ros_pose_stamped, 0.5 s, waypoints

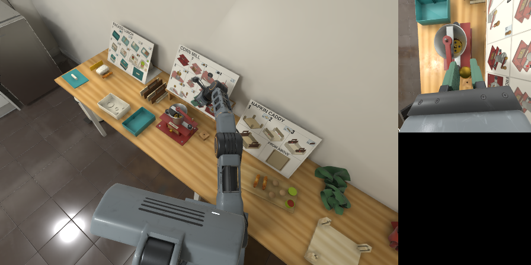R 674 272 259, 14 59 -79, 96 -27 -4, 25. Base. Camera -52 133 1121, 52 7 -85, 22 -97 5
pose: {position: {x: 0.6738, y: 0.2715, z: 0.2589}, orientation: {x: -0.760, y: -0.566, z: -0.245, w: 0.207}}
gripper: {position: 0.0247}
base: {forward: 0.0000, left: 0.0000, turn_left: 0.000}

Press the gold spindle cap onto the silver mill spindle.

pose: {position: {x: 0.6721, y: 0.2812, z: 0.2588}, orientation: {x: -0.756, y: -0.568, z: -0.248, w: 0.209}}
gripper: {position: 0.0009}
